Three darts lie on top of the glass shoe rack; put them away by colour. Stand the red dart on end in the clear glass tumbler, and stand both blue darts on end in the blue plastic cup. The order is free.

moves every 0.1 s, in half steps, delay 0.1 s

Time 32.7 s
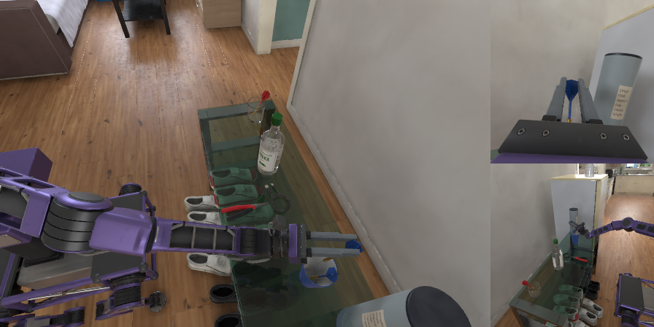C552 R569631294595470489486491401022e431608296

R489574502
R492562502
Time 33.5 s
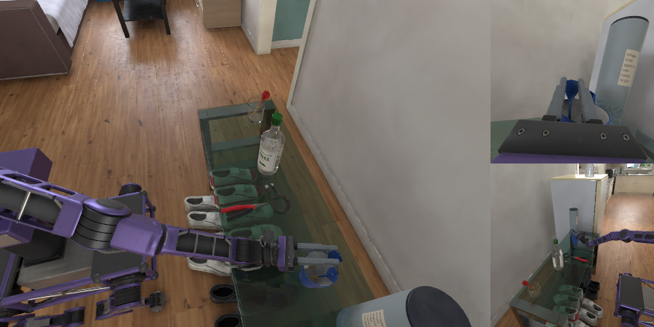C552 R566649295595470489486491401022e430623301

R500500500
R500500500500500500518
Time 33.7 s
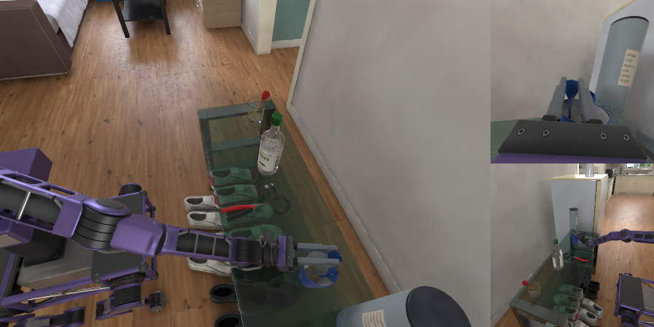C552 R566649295595470489486492401022e430623301

hold
hold
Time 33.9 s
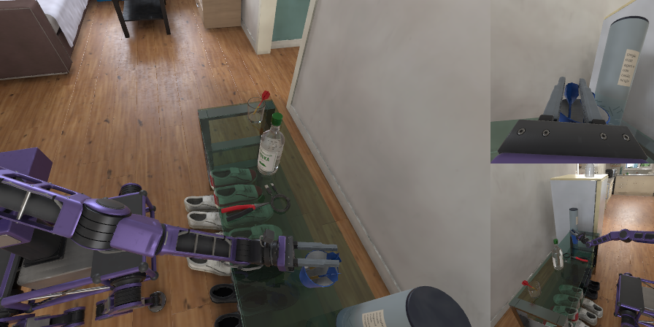C552 R566649295595470489486492401040e430623301

hold
R498500501
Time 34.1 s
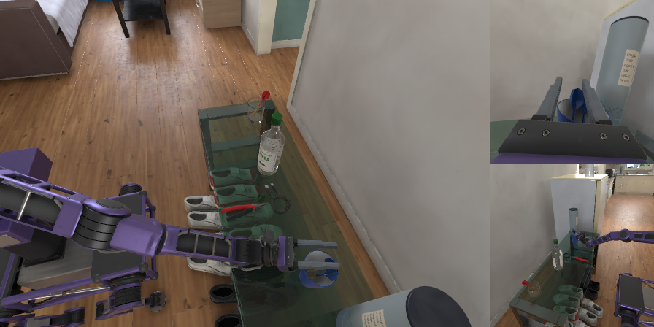C552 R566649295595470489486491401040e430623301

R491496501
R479490501500500500504
